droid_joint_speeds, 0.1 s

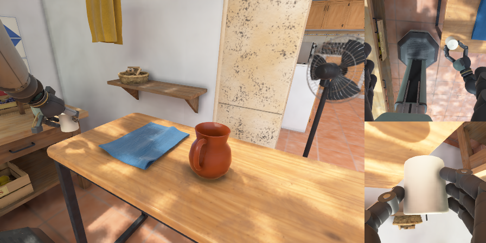R joints 0 85 -61 138 10 -29 -36, 364 -228 873, 59 38 -71, -55 84 -1, 51, tips 0 -35 145, 23 26 146, 0 34 147, -23 35 147. L joints 150 -8 -122 75 -69 68 -102, 481 -64 1313, 0 0 -100, 0 -100 0, 126, tips 0 76 145, 23 -74 147, 0 -74 147, -23 -74 147. Torso joints 782. Camera 18 -933 1154, 79 47 -39, 52 -86 2

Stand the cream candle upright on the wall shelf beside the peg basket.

[0.61, -0.31, 0.44, -0.23, -1.18, -0.14, 0.96, 0.71, 0.000, 0.000, 0.000, 0.000, 0.000, 0.000, 0.000, 0.000, 0.000, 0.000, 0.000, 0.000, 0.01, 0.01, 0.01, 0.01, 0.00, -0.01, 0.01, 0.00, 0.000, 0.000, 0.000, 0.000, 0.000, 0.000, 0.000, 0.000, 0.000, 0.000, 0.000, 0.000, 0.000]
